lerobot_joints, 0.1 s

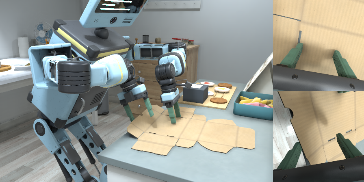R joints 126 41 -97 140 66 -87 6, 413 -137 53, 42 3 -91, 91 7 42, 81. L joints 124 14 -99 100 -103 81 -87, 511 5 17, 27 2 -96, 8 -100 0, 70. Torso joints 356. Base. Camera 876 -1068 447, -45 85 -27, 89 47 1
{"right_j1.pos": 126.3, "right_j2.pos": 41.4, "right_j3.pos": -97.1, "right_j4.pos": 139.9, "right_j5.pos": 65.7, "right_j6.pos": -86.9, "right_j7.pos": 5.7, "right_grip.pos": 73, "left_j1.pos": 124.3, "left_j2.pos": 13.6, "left_j3.pos": -99.3, "left_j4.pos": 99.6, "left_j5.pos": -103.4, "left_j6.pos": 81.3, "left_j7.pos": -87.3, "left_grip.pos": 64, "t1.pos": 356.4, "forward.pos": 0.0, "left.pos": 0.0, "turn_left.pos": 0.0}

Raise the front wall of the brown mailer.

{"right_j1.pos": 127.2, "right_j2.pos": 41.2, "right_j3.pos": -95.9, "right_j4.pos": 138.7, "right_j5.pos": 67.2, "right_j6.pos": -86.8, "right_j7.pos": 4.6, "right_grip.pos": 73, "left_j1.pos": 123.6, "left_j2.pos": 13.8, "left_j3.pos": -99.8, "left_j4.pos": 99.5, "left_j5.pos": -103.7, "left_j6.pos": 80.7, "left_j7.pos": -87.8, "left_grip.pos": 64, "t1.pos": 356.2, "forward.pos": -0.2, "left.pos": 0.1, "turn_left.pos": 0.0}
